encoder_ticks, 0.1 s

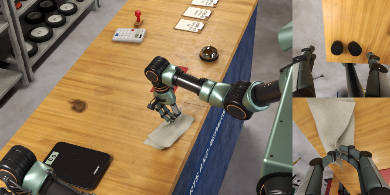R joints 36 22 58 10 -101 6, 551 -454 965, -13 -11 -99, 95 -32 -9, 0, tips 0 -10 146, 12 4 143, -12 4 144. L joints 57 0 59 0 -116 90, 656 237 1150, 0 0 -100, 0 -100 0, 126, tips 0 75 145, 12 -74 147, -12 -74 147. Torso joints 874. Camera 65 800 2182, 32 -70 -64, -93 -37 -6
2452,2295,2708,2161,901,2112,0,0,-10,146,12,4,143,-12,4,144,2698,2048,2718,2047,729,3072,126,0,75,145,12,-74,147,-12,-74,147,874

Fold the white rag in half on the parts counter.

2451,2295,2711,2162,899,2113,0,0,-9,146,12,3,143,-12,2,143,2698,2048,2718,2047,729,3072,126,0,75,145,12,-74,147,-12,-74,147,874
